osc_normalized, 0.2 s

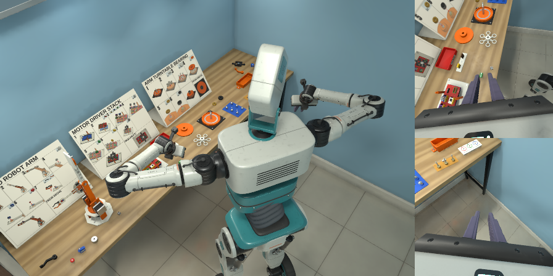R 477 -463 119, 46 -19 -87, -38 -92 0, 25. L 419 255 114, 41 -32 -85, -62 -78 -1, 25. Base. Camera -695 461 1403, 66 -21 -72, -35 -94 -4

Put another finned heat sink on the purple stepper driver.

[0.000, 0.000, 0.000, 0.000, 0.000, 0.000, 0.60, -0.045, -0.163, -0.068, -0.006, 0.009, 0.090, 0.61, 0.000, 0.000, 0.000]
